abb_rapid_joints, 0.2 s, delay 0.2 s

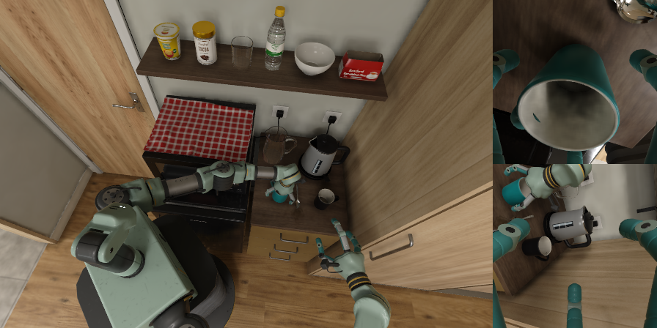R joints 88 72 -83 99 153 -47 7, 558 -269 369, 48 81 -35, 77 -19 61, 101, tips 0 -58 147, 50 29 146, -51 29 146. L joints 75 -7 -83 29 -140 96 -80, 651 22 57, 8 7 -99, 5 -100 -7, 121, tips 0 68 146, 59 -35 146, -59 -34 147. Torso joints 488. Camera 174 -247 1173, 34 39 -86, 79 -62 3
T_ROB_R: MoveAbsJ [87.8,72.4,-83.2,99.4,153.1,-47.2,6.6], vmax, fine, tool0;
T_ROB_R: g_MoveTo 100.5;
T_ROB_R: Set_thumb [0.0,-58.4,146.6];
T_ROB_R: Set_index [50.0,29.0,146.4];
T_ROB_R: Set_middle [-50.9,29.0,146.4];
T_ROB_L: MoveAbsJ [75.2,-6.8,-82.9,28.7,-139.8,95.8,-79.7], vmax, fine, tool0;
T_ROB_L: g_MoveTo 120.5;
T_ROB_L: Set_thumb [0.0,68.2,146.4];
T_ROB_L: Set_index [59.4,-34.5,146.4];
T_ROB_L: Set_middle [-58.7,-34.3,146.9];
Set_torso [488.0];

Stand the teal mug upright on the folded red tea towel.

T_ROB_R: g_MoveTo 100.6;
T_ROB_R: Set_index [50.1,28.6,146.3];
T_ROB_R: Set_middle [-50.6,28.9,146.4];
T_ROB_L: g_MoveTo 95.6;
T_ROB_L: Set_thumb [0.0,57.2,146.4];
T_ROB_L: Set_index [46.7,-27.5,146.5];
T_ROB_L: Set_middle [-47.5,-27.5,146.9];
